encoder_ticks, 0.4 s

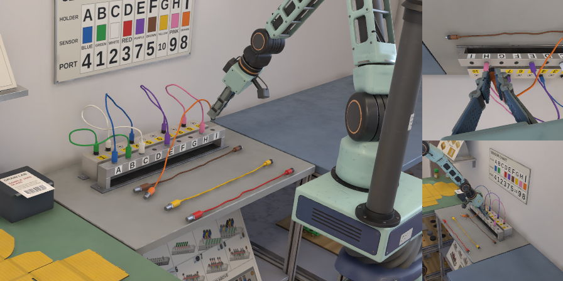R joints 35 25 22 121 -7 5 -26, 572 -115 161, 53 -1 -84, -22 97 -15, 12. Torso joints 352. Base. Camera -614 1305 855, 59 -70 -39, -74 -67 9
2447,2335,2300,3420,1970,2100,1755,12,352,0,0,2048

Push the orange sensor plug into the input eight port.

2505,2416,2396,3411,2061,1921,1812,0,352,0,0,2048
